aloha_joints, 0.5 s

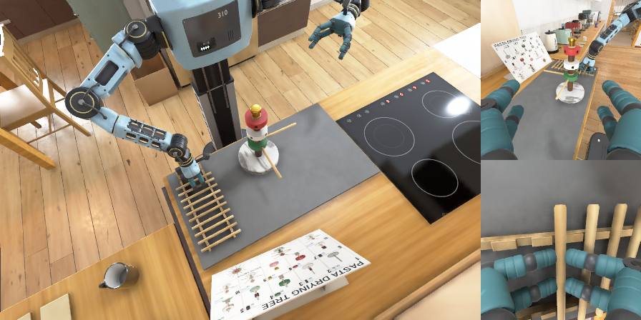R joints 71 67 -114 114 47 -49 65, 406 -285 9, 26 1 -97, 97 1 26, 5, tips 19 -11 107, 19 11 107, -19 11 107, -19 -11 108. L joints 113 130 -110 122 -31 73 -172, 321 331 347, 41 -87 -27, -91 -42 -4, 100, tips 19 58 131, 19 -58 131, -19 -58 131, -19 58 131. Torso joints 864. Base. Camera 886 -229 939, -46 14 -88, 44 89 -9
[1.964, 2.271, -1.922, 2.129, -0.549, 1.277, -2.993, 0.89, 0.019, 0.058, 0.131, 0.019, -0.058, 0.131, -0.019, -0.058, 0.131, -0.019, 0.058, 0.131, 1.241, 1.173, -1.984, 1.985, 0.823, -0.857, 1.137, 0.05, 0.019, -0.011, 0.107, 0.019, 0.011, 0.107, -0.019, 0.011, 0.107, -0.019, -0.011, 0.108, 0.864, 0.000, 0.000, 0.000]

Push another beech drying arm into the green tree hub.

[1.964, 2.271, -1.924, 2.128, -0.549, 1.276, -2.995, 0.89, 0.019, 0.058, 0.131, 0.019, -0.058, 0.131, -0.019, -0.058, 0.131, -0.019, 0.058, 0.131, 1.353, 1.193, -1.989, 2.120, 0.921, -0.985, 1.032, 0.00, 0.019, -0.007, 0.105, 0.019, 0.004, 0.103, -0.019, 0.004, 0.103, -0.019, -0.004, 0.104, 0.865, 0.000, 0.000, 0.000]
